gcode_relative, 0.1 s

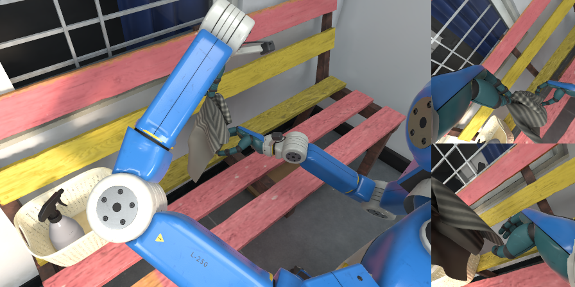R 590 -30 207, 32 91 -26, 94 -33 0, 30, tips 15 24 125, 21 70 125, 4 69 125. L 567 26 453, 0 0 -100, -96 28 0, 0, tips 14 -39 125, 22 -50 126, 4 -49 124. Base. Camera 113 395 866, 53 -46 -71, -64 -77 2

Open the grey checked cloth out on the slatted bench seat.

T1 G91 G1 X0.0 Y0.0 Z0.0 A0.0 B0.0 C0.0 S21.5
T1 M100 (thumb) 0.0 1.2 0.0
T1 M100 (index) 0.0 -1.2 0.0
T1 M100 (middle) 0.0 -1.5 0.0
